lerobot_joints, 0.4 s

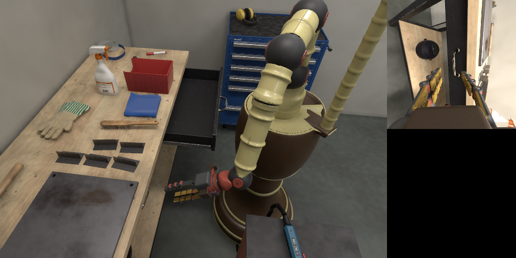R joints -21 5 83 70 -99 51 64, 611 -5 70, 60 -59 -53, 38 -37 85, 56. Torso joints 255. Camera 866 456 928, -43 -57 -70, -80 60 0
{"j1.pos": -21.2, "j2.pos": 4.8, "j3.pos": 83.2, "j4.pos": 69.6, "j5.pos": -98.9, "j6.pos": 51.4, "j7.pos": 63.6, "grip.pos": 42, "t1.pos": 255.0}

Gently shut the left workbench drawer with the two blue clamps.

{"j1.pos": -22.1, "j2.pos": 3.8, "j3.pos": 83.2, "j4.pos": 70.6, "j5.pos": -98.1, "j6.pos": 51.7, "j7.pos": 63.7, "grip.pos": 83, "t1.pos": 255.0}
